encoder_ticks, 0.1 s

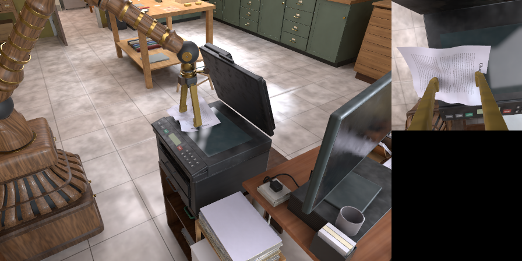R joints 31 38 88 1 55 -33, 821 -482 859, 0 2 -100, 2 -100 -2, 124. Camera 311 -1480 1585, 38 71 -59, 87 -49 -3
2405,2475,3054,2063,2669,1672,124

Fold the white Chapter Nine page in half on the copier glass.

2415,2481,3050,2076,2679,1658,123
